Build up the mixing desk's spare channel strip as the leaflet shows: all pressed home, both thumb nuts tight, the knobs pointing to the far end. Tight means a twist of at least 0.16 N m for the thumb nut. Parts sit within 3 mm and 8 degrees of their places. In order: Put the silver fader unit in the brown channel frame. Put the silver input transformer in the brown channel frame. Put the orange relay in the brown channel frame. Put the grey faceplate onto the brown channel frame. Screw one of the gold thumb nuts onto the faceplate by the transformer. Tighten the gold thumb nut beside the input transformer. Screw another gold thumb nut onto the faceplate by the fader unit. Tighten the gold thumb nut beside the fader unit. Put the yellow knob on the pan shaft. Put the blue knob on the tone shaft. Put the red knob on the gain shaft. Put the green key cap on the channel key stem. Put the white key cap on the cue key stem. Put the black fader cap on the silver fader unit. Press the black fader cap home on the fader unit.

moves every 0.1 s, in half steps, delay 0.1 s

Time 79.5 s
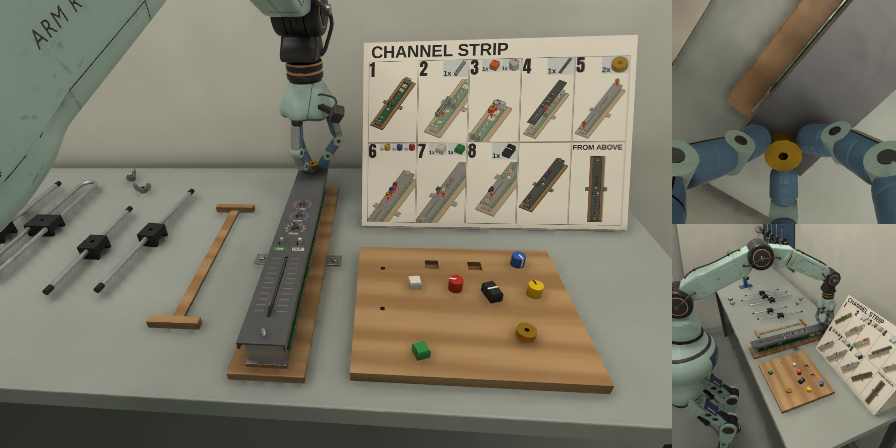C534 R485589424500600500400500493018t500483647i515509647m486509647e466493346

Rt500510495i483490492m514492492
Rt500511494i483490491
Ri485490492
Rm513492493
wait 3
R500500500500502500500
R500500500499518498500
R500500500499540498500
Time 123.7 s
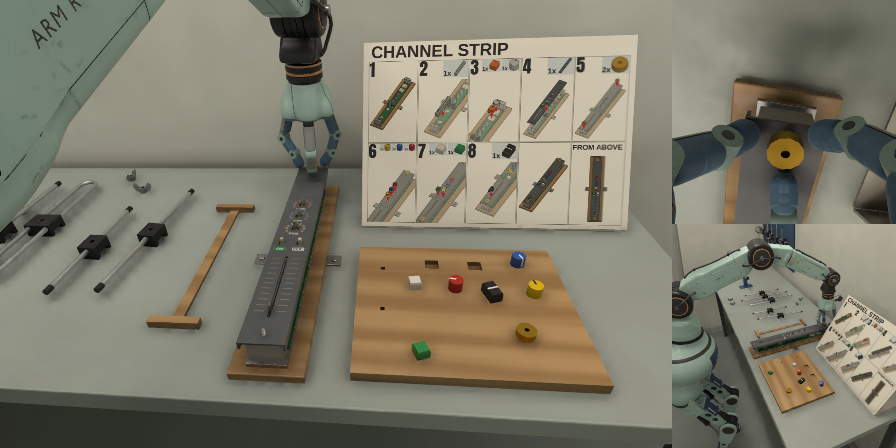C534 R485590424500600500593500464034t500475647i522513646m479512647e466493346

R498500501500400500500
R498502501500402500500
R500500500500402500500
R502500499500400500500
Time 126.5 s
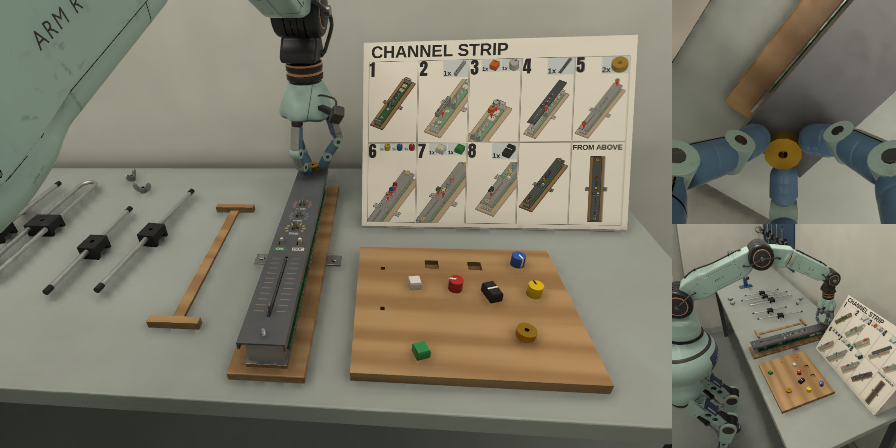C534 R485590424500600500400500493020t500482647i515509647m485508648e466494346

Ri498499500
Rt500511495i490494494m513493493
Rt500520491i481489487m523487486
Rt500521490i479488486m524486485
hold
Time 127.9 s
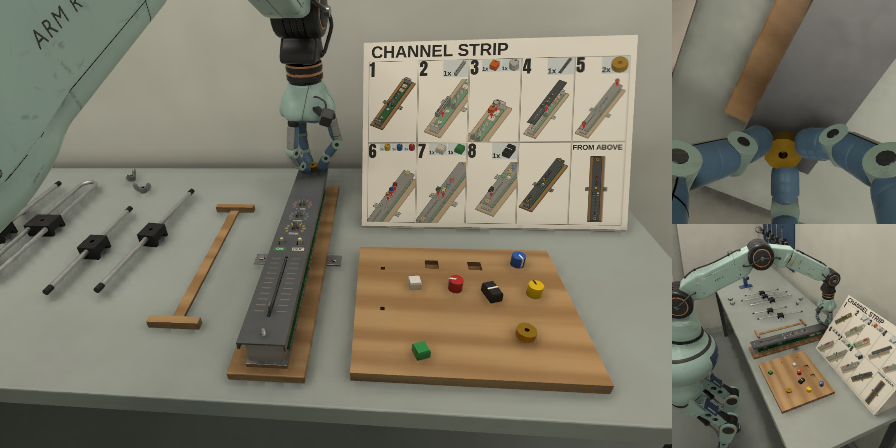C534 R485590424500600500403500526016t500483647i513509646m487508647e466493346

R499500498500578500500t500525486i474483480m528481478
R499500498500578500500t500526485i473482479m529480476
R499500498498580501500i474482479
R499500498498580501500
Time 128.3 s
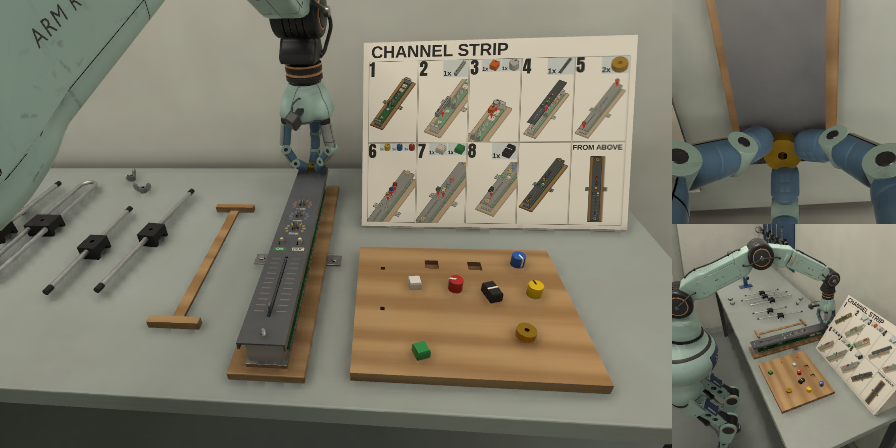C534 R485590424500600501429500570015t500484647i512509645m487508647e466493346

R499500498500580500500
R499500498500582500500
R499500498500580500500
R499500498501580502500
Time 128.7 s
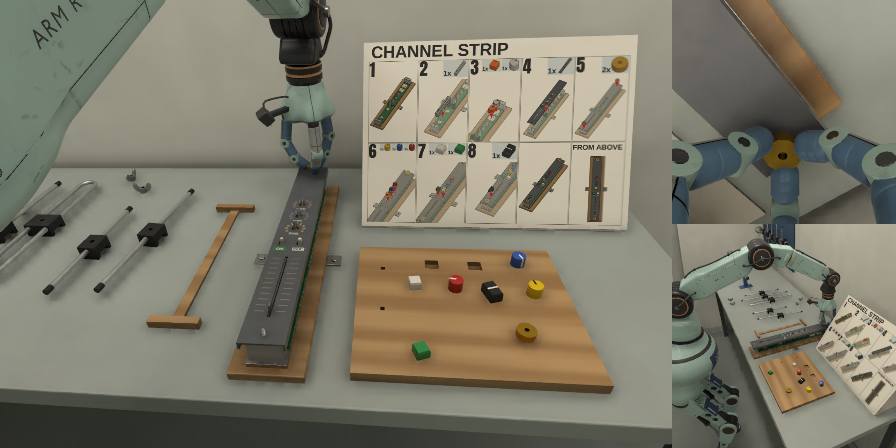C534 R485590424501600500488500599015t500484646i512509645m487508647e466494346

R497500499501580502500
R497500499500580500500
R497500499500582500500
R497500499501578502500i475481480m529479476
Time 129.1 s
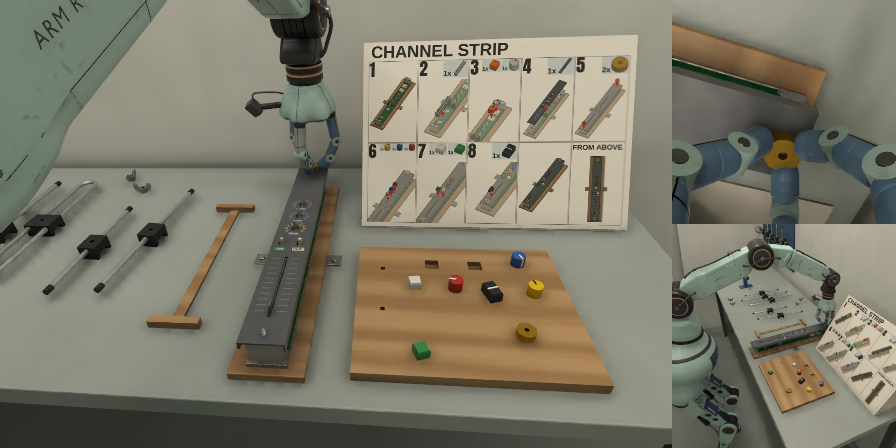C534 R485590424501600500546500589015t500484646i512509645m487508647e466494346

R497498499501580502500
R497498499500580500500
R496500500500582500500
R496500500500580500500
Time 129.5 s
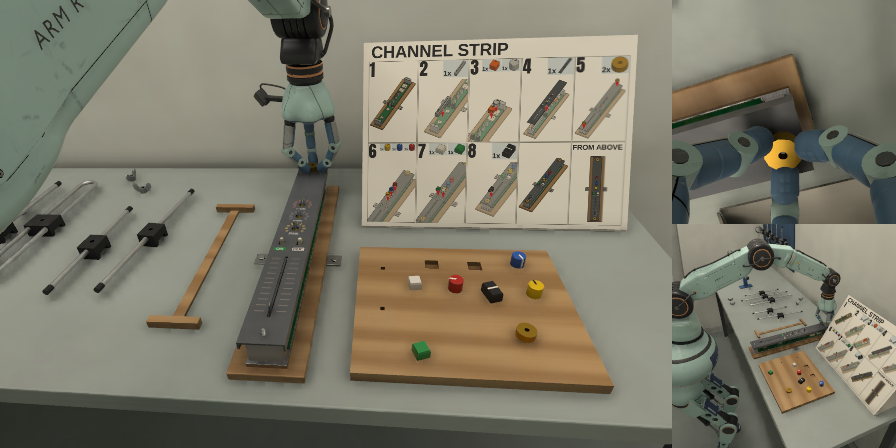C534 R485590424501600500588500548015t500484646i512509645m487508647e466494346

R497500499501580502500
R497500499501578502500
R497500502500578500500
R497500502500578500500
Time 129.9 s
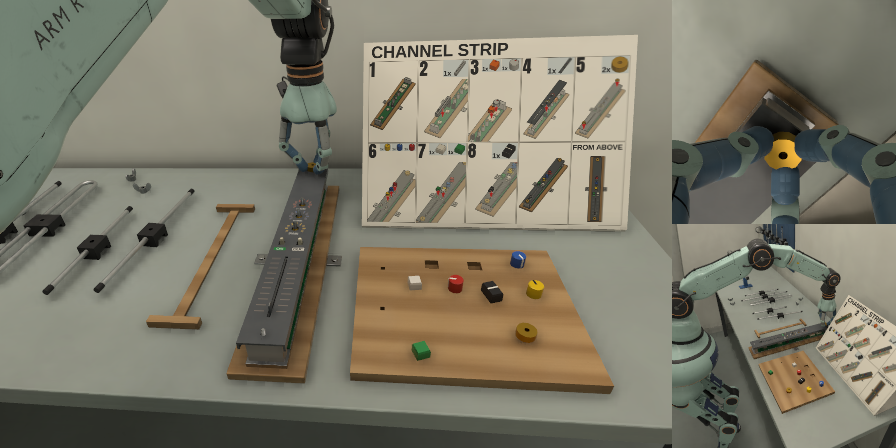C534 R485590424500600500600500497015t500484646i512509645m487508646e466494346

R497500502500580500500
R498500501500582500500t500526484i475481479m528477476
R498498501502580499500
R498498501502580499500
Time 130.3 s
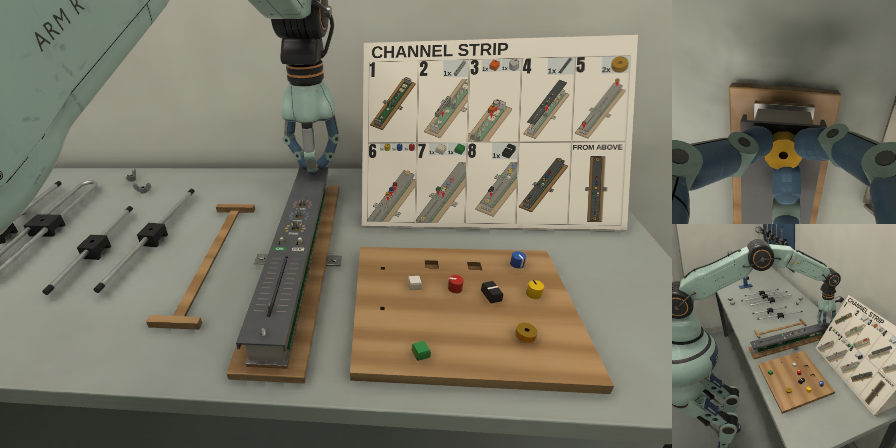C534 R485590424500600499577500436015t500484646i513508646m488509646e466494346

R499498503500578500500
R502498503500568500500t500525485i469484478m526482479
R502498503500554500500
R502498503502534499500
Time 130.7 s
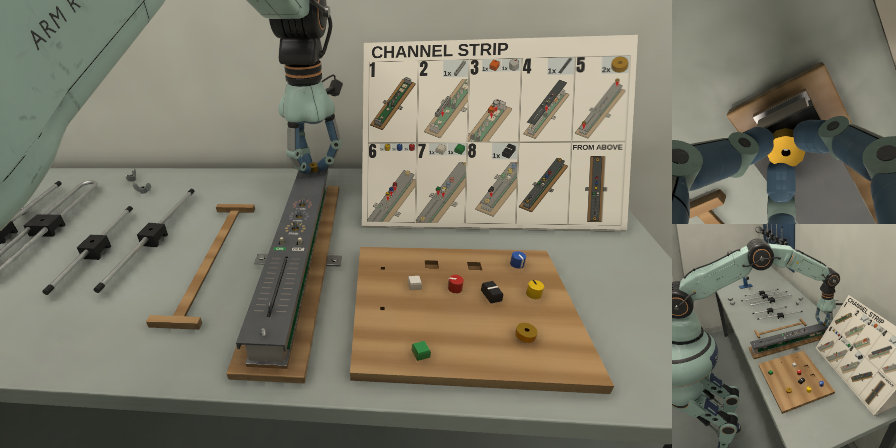C534 R484590424500600500534500406015t500484646i517505646m488505646e466494346

Ri467486477
hold
hold
hold
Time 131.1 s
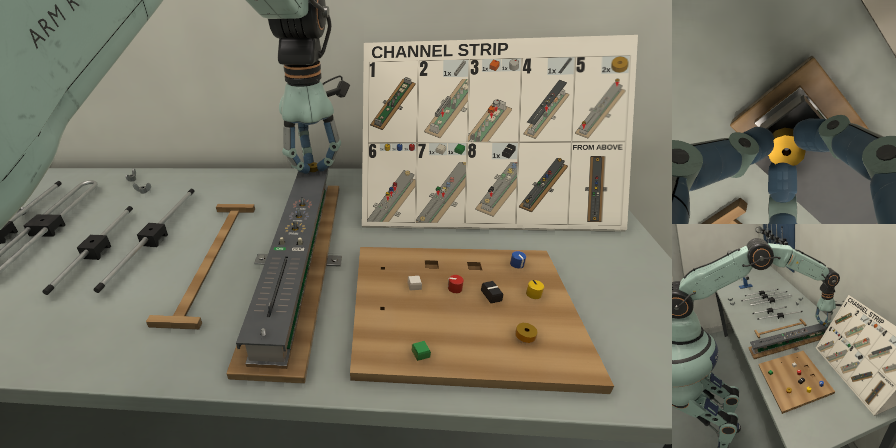C534 R484590424500600500525500403015t500485646i518505646m489505646e466493346

Ri466488477
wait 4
Ri466488476m525483479
hold
hold
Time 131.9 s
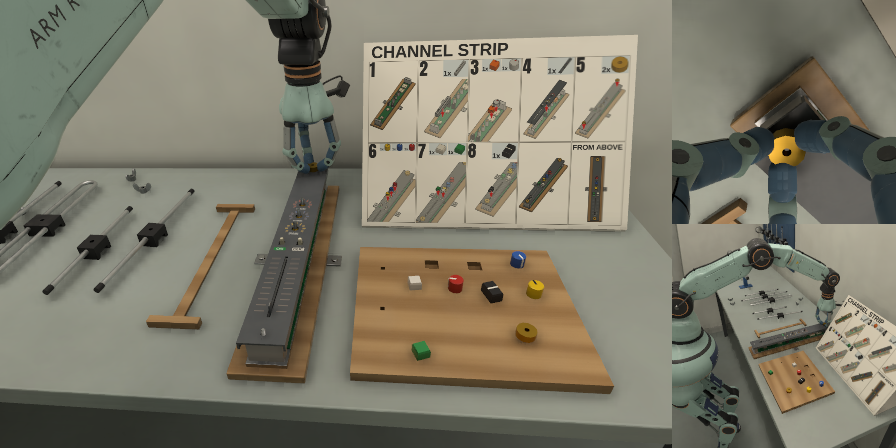C534 R484590424500600500525500403015t500485646i517506646m489506646e466493346

hold
Rt501524486i465488476m525483480
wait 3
Rt501524486i464489476
hold
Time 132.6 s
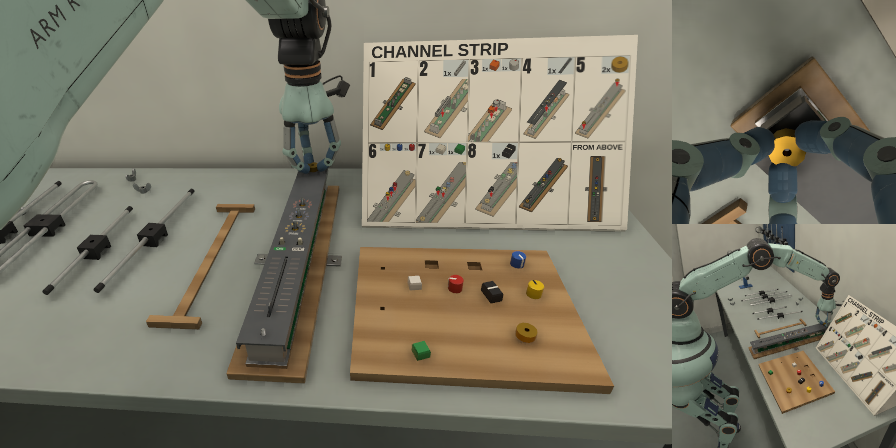C534 R484590424500600500525500403015t500485646i517507646m489506646e466493346

Rt501524485
Rt501524486
Rt501524486i464488475m526484480
Rt501524486
Rt501518490i473488483m520487486
Rt500506497i489497496m507495496
Rt500499500i501500500m499500500
Rt500497500i502502500m498501500
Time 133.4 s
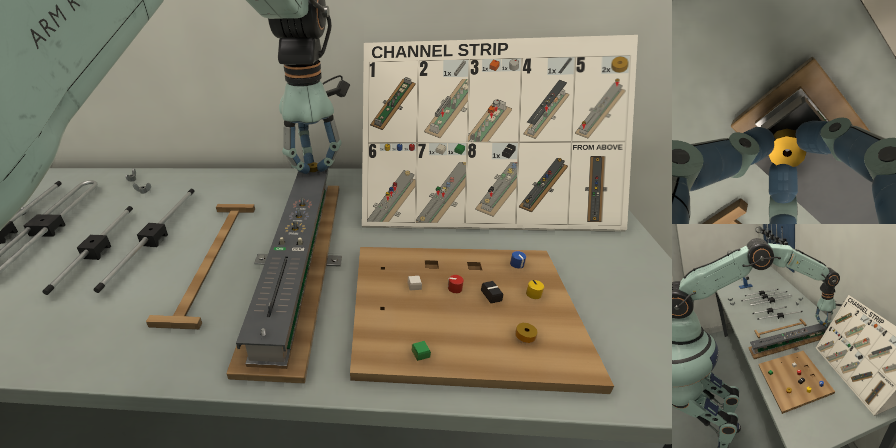C534 R484590424500600500525500403016t500484646i517507647m488506646e466493346

Rt500496500i504503500m496502500
Rt500492500i506506500m491505500
Ri503504500m491506500
Ri501502500m494504500
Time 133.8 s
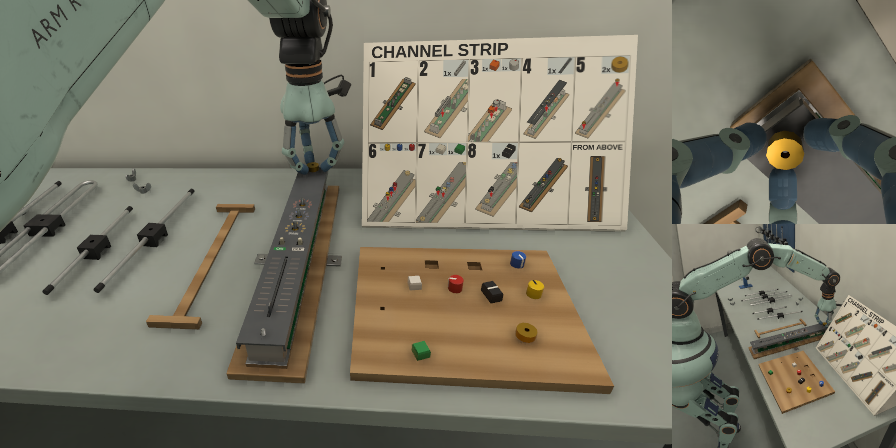C534 R485590424500600500524500403033t500476647i523512647m480511647e466493346

Rt500499500m498502500
R500498500m501500500
R500496500500496500500
R500498500500476500500
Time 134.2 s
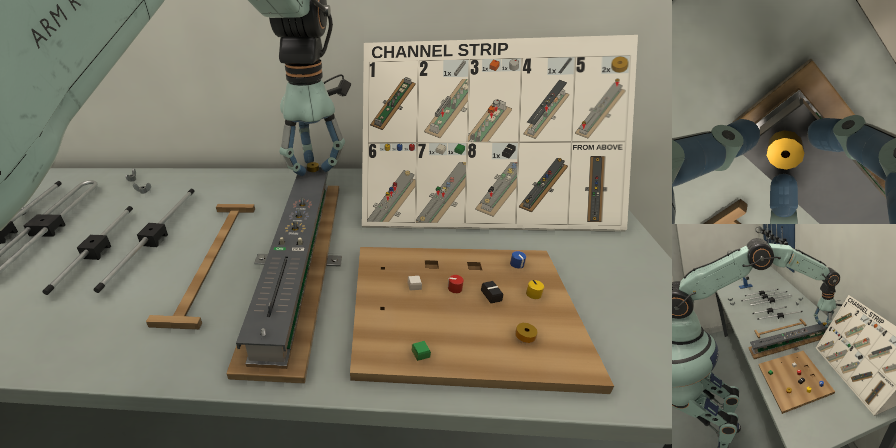C534 R485590424500600500526500403035t500475647i522512647m478513647e466493346

R500500500500450500500
R500500500500426500500
R500500500500408500500
R500498500500402500500
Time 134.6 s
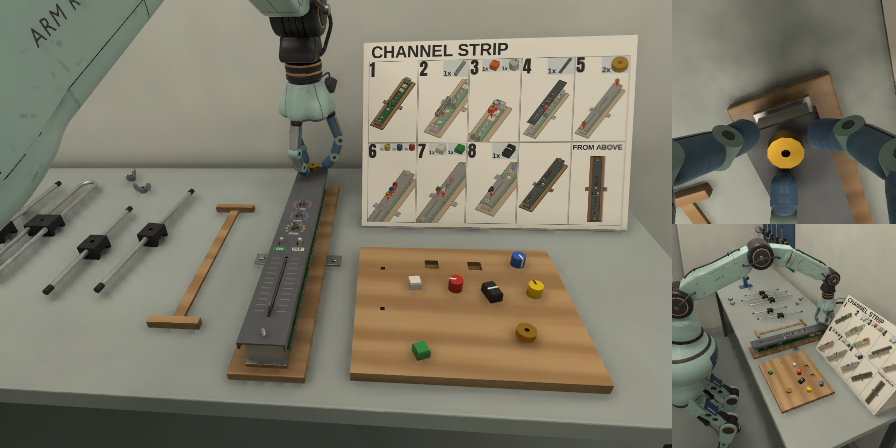C534 R485589424500600500563500422034t500475647i522512647m479513647e466493346

R500500500500400500500
R500500500500400500500
R500500500500400500500
R500500500500400500500
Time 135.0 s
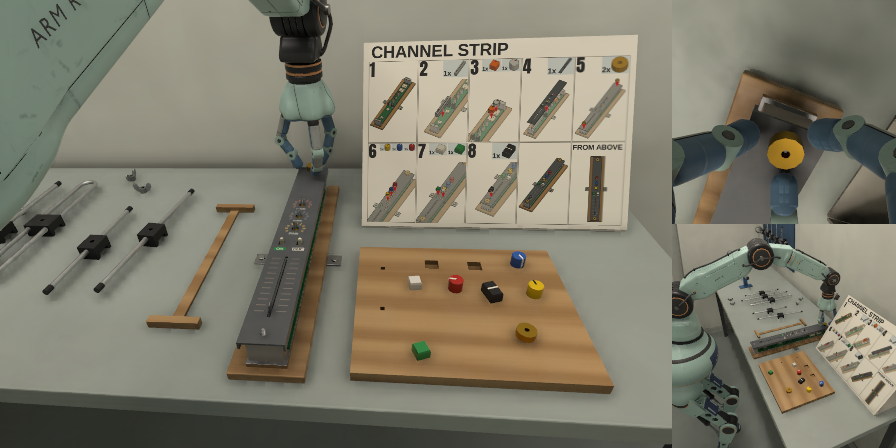C534 R485589424500600500599500486034t500475647i522512647m479513646e466493346

R502500499500402500500
R502500499500400500500
R500500500500400500500
R498500501500400500500
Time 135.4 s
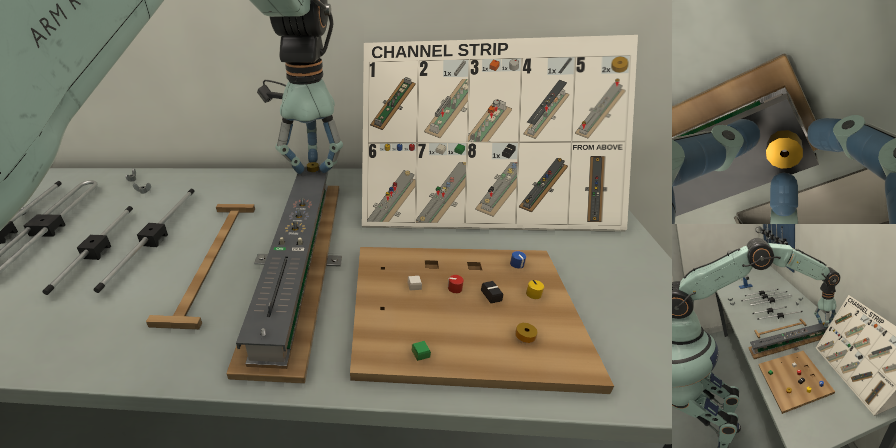C534 R485589424500600500583500556034t500475647i522512647m479513646e466493346

R500500500500400500500
R500500500500400500500
R500500500500400500500
R500500500499400498500
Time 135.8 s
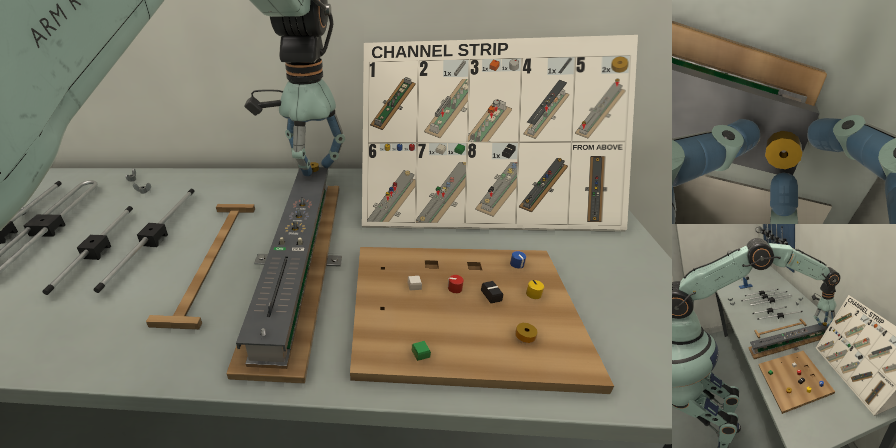C534 R485589424500600500523500597034t500475647i522512647m479513647e466493346

R500500500499398498500
R498500501500400500500
R498502501500400500500
R500500500500400500500
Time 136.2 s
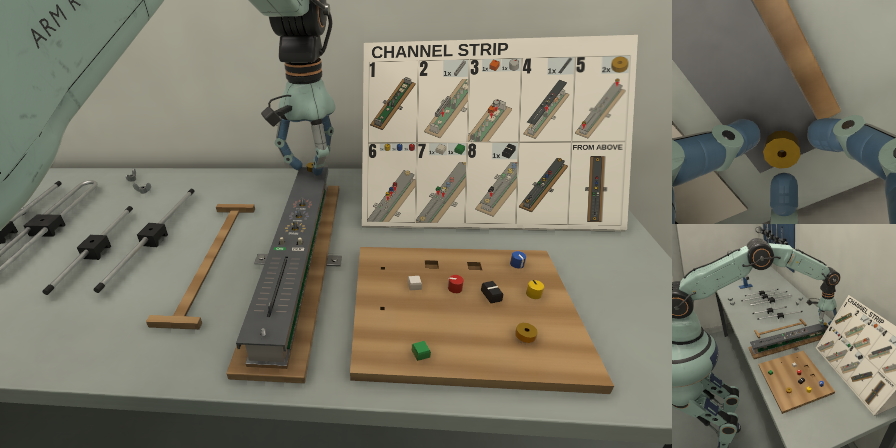C534 R485589424500600500450500586034t500475647i522512647m479513646e466493346

R500500500500402500500
R502500499500416500500
R500500500500436500500
R500500500500464500500
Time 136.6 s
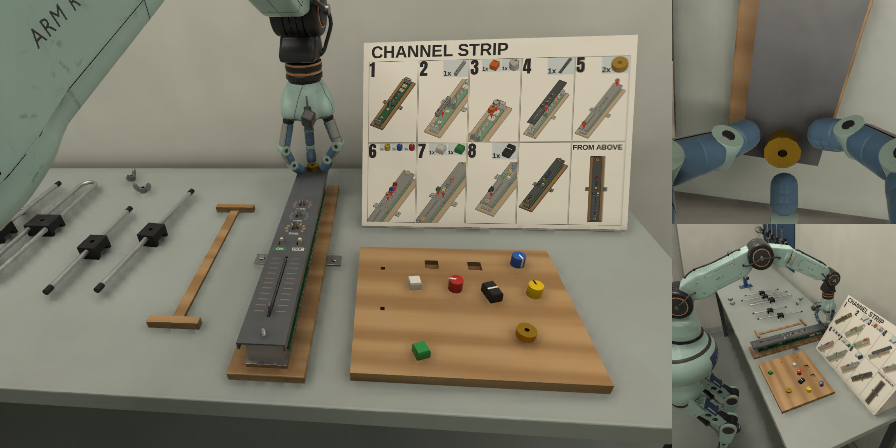C534 R485589424500600500405500533034t500475647i522512647m479513646e466493346

R500500500500488500500
R500500500
hold
Rt500505500i495498500m504498500
hold
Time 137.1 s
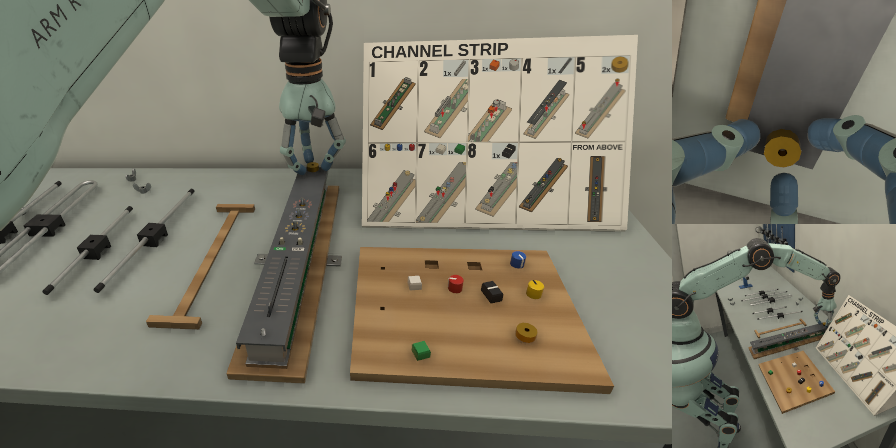C534 R485589424500600500404500528032t500476647i521512647m479512647e466493346

R500502500t500505500i495498500m504497500
Rt500505500i495497500m504497500
Rt500505500i496497500m504497500
Rt500501500i495497500m504498500
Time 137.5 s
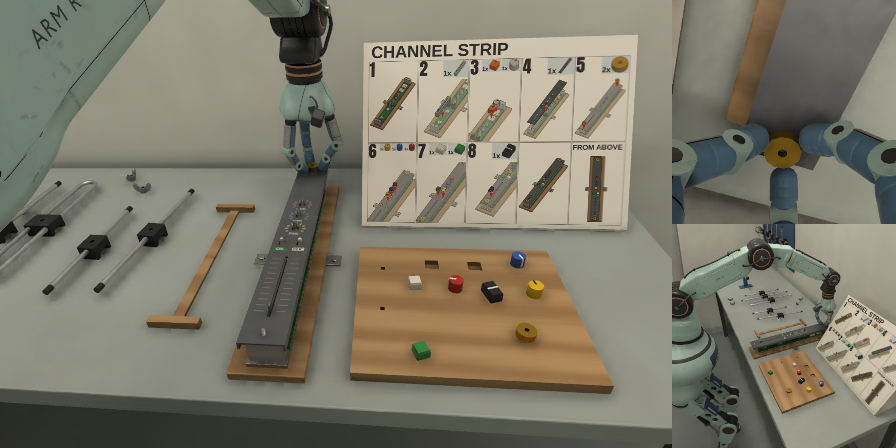C534 R485590424500600500404500528020t500482647i515509647m484509647e466493346

Ri498499500m502499500
R500500500t500511495i488493493m512493493
Rt500521489i477487484m523487485
Rt500527484i470483476m530483477
Rt500525485
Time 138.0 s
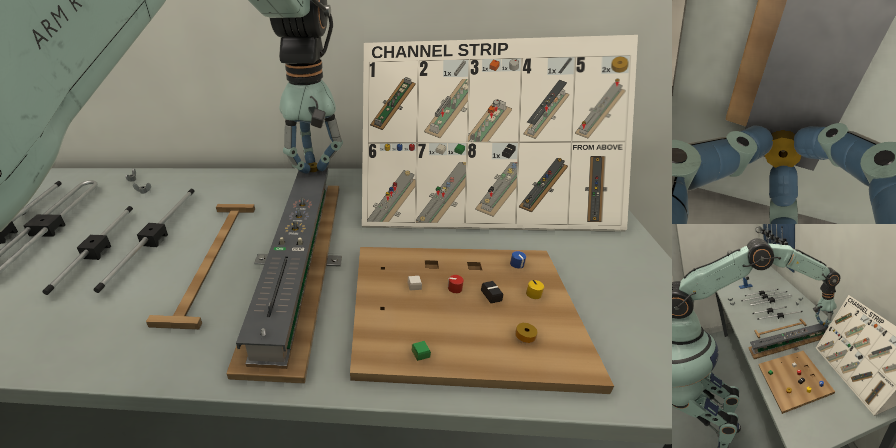C534 R485590424500600500404500528015t500484646i513508646m486507646e466493346

Ri471482477
Rt500524486
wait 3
R500498500500510500500
R500498500500524500500m529486479
R500498500500534500500
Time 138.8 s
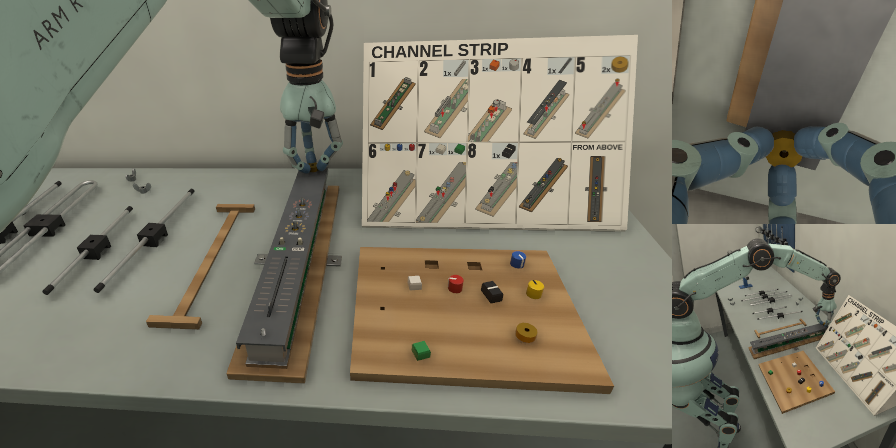C534 R485590424500600500405500533015t500484646i514508646m487507646e466494346

R499498498500542500500
R497498499500546500500
R497498499500546500500i468485477m525483480
R497498499500544500500
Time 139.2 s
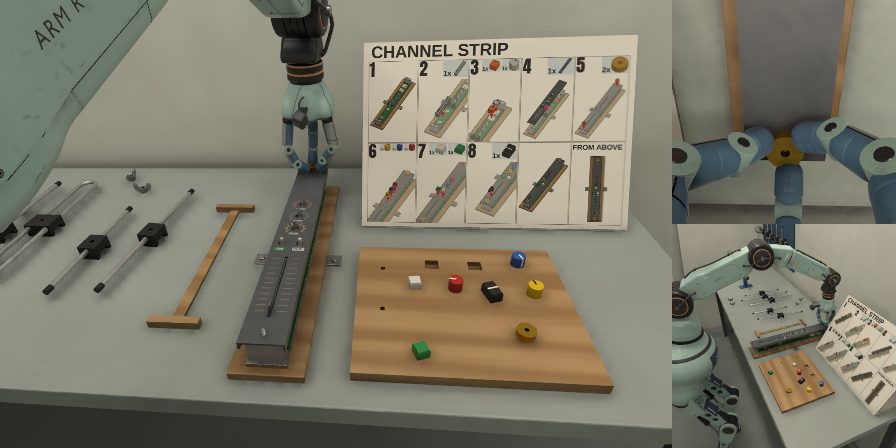C534 R485590424500600500423500563015t500484646i516504646m489511645e466494346

R498498501500544500500i467488477m524479479
R500498500500546500500i468491478
R500498500500544500500i467493478m522477479
R498498501500544500500i467494478m521475479
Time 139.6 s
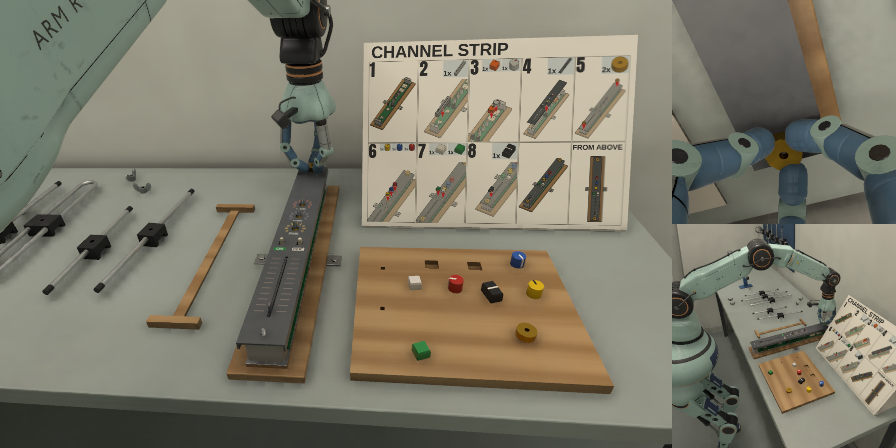C534 R485590424500600500444500583015t500485646i515501645m491513645e466494346

R499498503500544500500i466496478m520473479
R499498503500538500500t501523486i466498478m519471479
R499498503501530502500
R499498503503518501500t501523486i465500479m518469479
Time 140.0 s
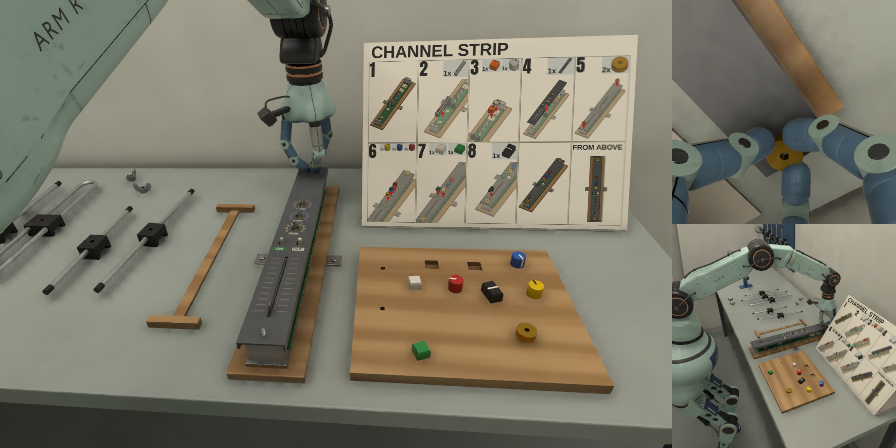C534 R485590424500600499473501596015t500485646i515499645m492514645e466494347

hold
R499496503500502500500t501523486i464502479m517467478
Rt501523486i464503479
Rt501523486m516466478
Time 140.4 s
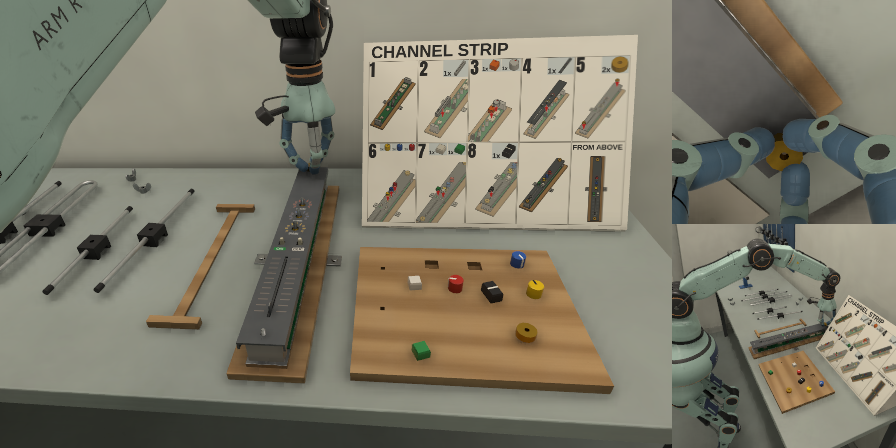C534 R485590424500600500475500597015t500485646i515500645m491513645e466494346

Rt502524486i464504479m516466478
Rt502524486i464505479m516465477
Rt502524486i464505479
R501498502t502524486i464505479
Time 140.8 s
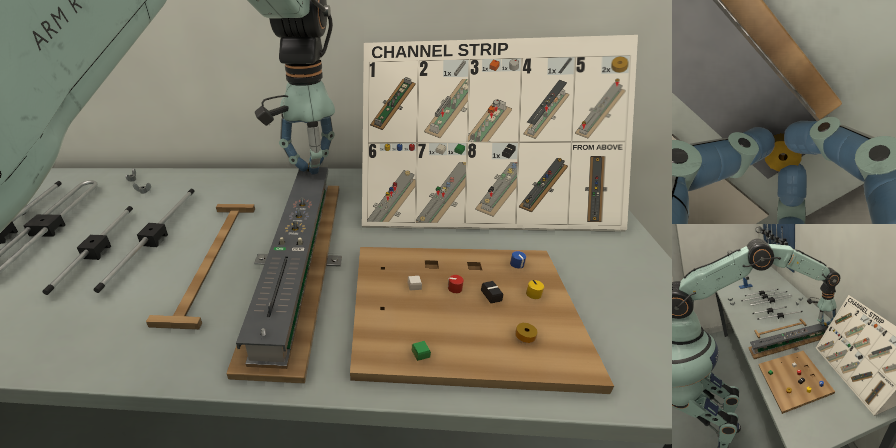C534 R485590424500600500475500597015t500484646i514502645m489512645e466494346

Rt502524486i464505479
Rt502519489i470498482m521473480
Rt501508497i488499495m509490495
Rt500499500i501500500m500501500
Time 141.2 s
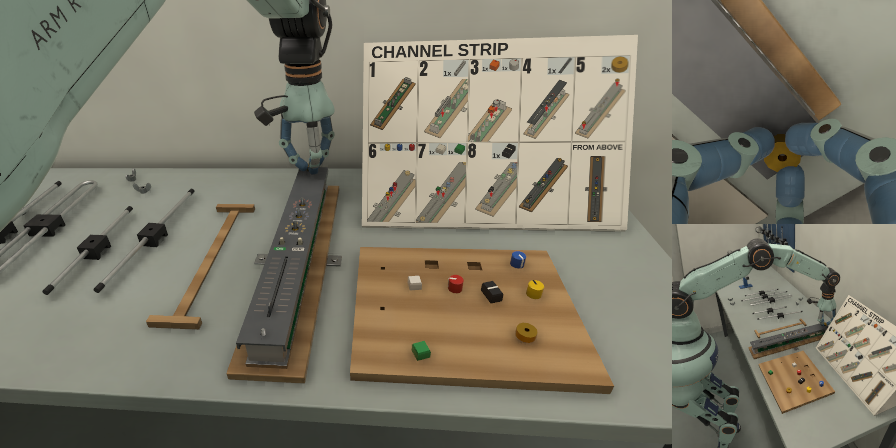C534 R485590424500600500475500597015t500484646i514501645m489512646e466494346

Rt500497500i502502500m497501500
Rt500496500i503503500m495501500
Rt500491499i507509500m489502500
Rt500492500i509510501m491501501
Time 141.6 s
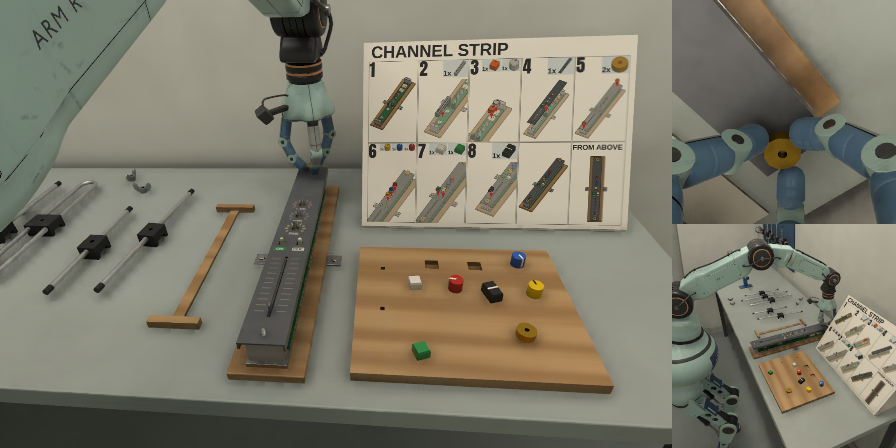C534 R485590424500600500476500597026t500478646i519505646m484514646e466494346

Rt500495500i505509501
Ri501504501m497499501
R500500500
hold
R500492500
